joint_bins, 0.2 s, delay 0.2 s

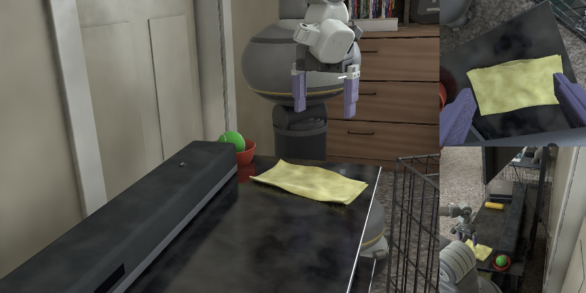R joints -26 86 -73 115 94 73 -28, 418 -193 136, 0 0 -100, 88 48 0, 94. Torso joints 13. Camera 1128 -666 351, -89 32 -32, 36 93 -6

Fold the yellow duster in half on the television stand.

done
